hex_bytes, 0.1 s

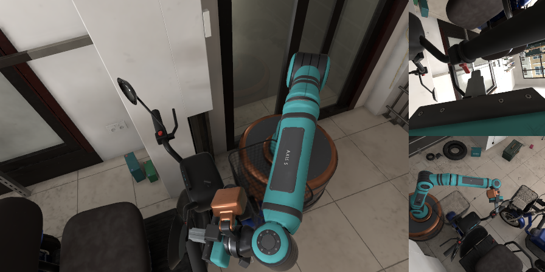R -113 637 200, -90 35 26, -28 0 -96, 0. Camera 1711, -8 77 63, 99 11 0

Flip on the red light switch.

8027EA832800800800FF2
